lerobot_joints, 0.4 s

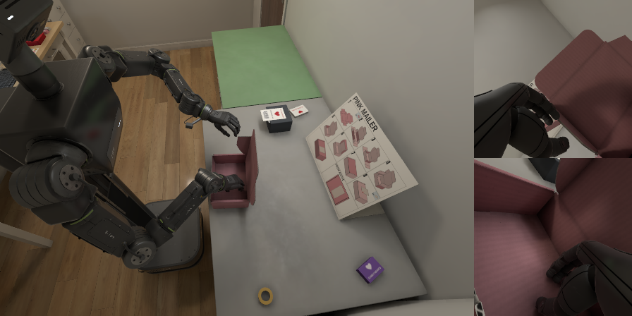R joints 10 18 -38 103 9 -63 19, 459 -56 15, 1 0 -100, 92 40 1, 28, tips 12 19 104, 17 60 106, 4 60 106, -11 61 102, -23 63 92. L joints 39 54 -69 128 -3 -45 66, 483 94 189, 45 -23 -86, -76 40 -51, 26, tips 13 -21 104, 17 -59 105, 4 -60 105, -10 -61 103, -23 -63 92. Torso joints 841. Base. Camera 443 -480 867, 6 56 -83, 99 -14 -3
{"right_j1.pos": 10.1, "right_j2.pos": 18.1, "right_j3.pos": -38.1, "right_j4.pos": 102.7, "right_j5.pos": 9.0, "right_j6.pos": -63.0, "right_j7.pos": 18.8, "right_grip.pos": 35, "right_thumb_x.pos": 12.5, "right_thumb_y.pos": 19.1, "right_thumb_z.pos": 104.3, "right_index_x.pos": 17.3, "right_index_y.pos": 59.7, "right_index_z.pos": 105.7, "right_middle_x.pos": 3.9, "right_middle_y.pos": 60.3, "right_middle_z.pos": 105.7, "right_ring_x.pos": -10.5, "right_ring_y.pos": 61.2, "right_ring_z.pos": 102.2, "right_little_x.pos": -23.0, "right_little_y.pos": 63.5, "right_little_z.pos": 91.9, "left_j1.pos": 39.0, "left_j2.pos": 54.4, "left_j3.pos": -68.7, "left_j4.pos": 127.6, "left_j5.pos": -3.1, "left_j6.pos": -44.8, "left_j7.pos": 66.1, "left_grip.pos": 32, "left_thumb_x.pos": 12.7, "left_thumb_y.pos": -21.4, "left_thumb_z.pos": 104.1, "left_index_x.pos": 17.5, "left_index_y.pos": -59.2, "left_index_z.pos": 105.2, "left_middle_x.pos": 3.6, "left_middle_y.pos": -59.9, "left_middle_z.pos": 105.2, "left_ring_x.pos": -10.2, "left_ring_y.pos": -61.4, "left_ring_z.pos": 102.7, "left_little_x.pos": -23.5, "left_little_y.pos": -63.2, "left_little_z.pos": 91.6, "t1.pos": 840.7, "forward.pos": 0.0, "left.pos": 0.0, "turn_left.pos": 0.0}

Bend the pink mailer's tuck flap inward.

{"right_j1.pos": 9.9, "right_j2.pos": 18.0, "right_j3.pos": -38.3, "right_j4.pos": 101.4, "right_j5.pos": 9.0, "right_j6.pos": -62.4, "right_j7.pos": 18.7, "right_grip.pos": 52, "right_thumb_x.pos": 12.6, "right_thumb_y.pos": 10.8, "right_thumb_z.pos": 105.2, "right_index_x.pos": 18.3, "right_index_y.pos": 67.7, "right_index_z.pos": 105.7, "right_middle_x.pos": 3.0, "right_middle_y.pos": 61.0, "right_middle_z.pos": 105.5, "right_ring_x.pos": -10.5, "right_ring_y.pos": 62.1, "right_ring_z.pos": 102.2, "right_little_x.pos": -22.9, "right_little_y.pos": 63.3, "right_little_z.pos": 91.9, "left_j1.pos": 45.5, "left_j2.pos": 38.5, "left_j3.pos": -65.4, "left_j4.pos": 126.6, "left_j5.pos": -6.4, "left_j6.pos": -65.0, "left_j7.pos": 65.8, "left_grip.pos": 59, "left_thumb_x.pos": 12.7, "left_thumb_y.pos": -6.7, "left_thumb_z.pos": 104.6, "left_index_x.pos": 17.5, "left_index_y.pos": -71.3, "left_index_z.pos": 105.5, "left_middle_x.pos": 3.6, "left_middle_y.pos": -71.5, "left_middle_z.pos": 105.6, "left_ring_x.pos": -10.2, "left_ring_y.pos": -72.4, "left_ring_z.pos": 101.9, "left_little_x.pos": -23.4, "left_little_y.pos": -73.7, "left_little_z.pos": 91.6, "t1.pos": 840.4, "forward.pos": 0.0, "left.pos": -0.2, "turn_left.pos": 0.0}
